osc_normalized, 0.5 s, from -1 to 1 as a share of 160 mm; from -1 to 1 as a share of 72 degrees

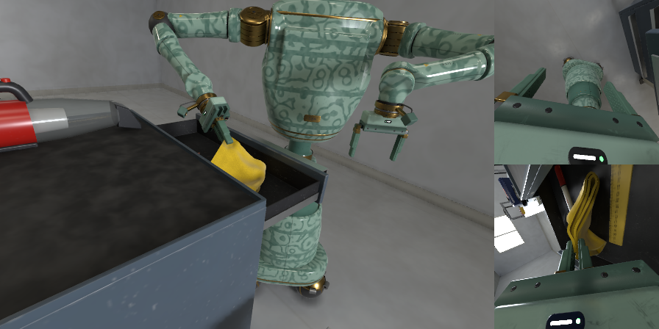R 381 -276 958, 60 53 -60, -45 -40 -80, 8. L 360 149 954, 0 0 -100, 0 -100 0, 110. Camera 1074 -196 1241, -89 -2 -45, -6 100 8

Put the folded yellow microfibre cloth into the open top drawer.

[-0.079, -0.100, -0.094, 0.012, -0.019, 0.000, 0.99, 0.000, 0.000, 0.000, 0.000, 0.000, 0.000, -1.00]
